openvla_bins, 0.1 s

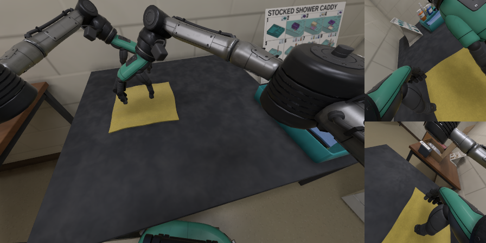R -149 -81 446, 1 65 76, -97 19 -15, 72, tips 15 3 124, 21 90 126, 4 90 125, -13 91 121, -27 91 109. L -186 -212 557, 3 65 76, -97 21 -14, 72, tips 15 -3 125, 21 -90 125, 4 -90 125, -13 -91 122, -28 -92 108. Base. Head 6 37. Camera 389, -2 -65 -76

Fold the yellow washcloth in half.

127 133 136 128 128 128 192 128 128 128 128 128 128 128 128 128 128 128 128 128 128 128 129 134 135 128 128 128 191 128 128 128 128 128 128 128 128 128 128 128 128 128 128 128 128 128 128 128 128
